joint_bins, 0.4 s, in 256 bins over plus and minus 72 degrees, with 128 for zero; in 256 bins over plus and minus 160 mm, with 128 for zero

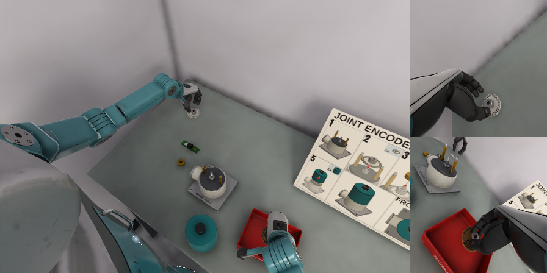R joints 50 39 -81 103 31 -49 40, 436 -100 72, 0 0 -100, 81 59 0, 13, tips 15 32 124, 24 59 125, 7 59 125. L joints 34 32 -13 54 26 -49 14, 566 474 49, 0 0 -100, -94 -33 1, 35, tips 15 -22 124, 24 -72 125, 6 -72 125. Torso joints 450. Base. Camera 189 -201 893, 31 50 -81, 79 -61 -7

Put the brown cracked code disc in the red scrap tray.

125 126 128 123 126 132 128 1 128 128 128 128 128 128 128 128 128 130 126 127 122 128 132 126 94 128 128 128 128 128 128 128 128 128 128 128 128 128
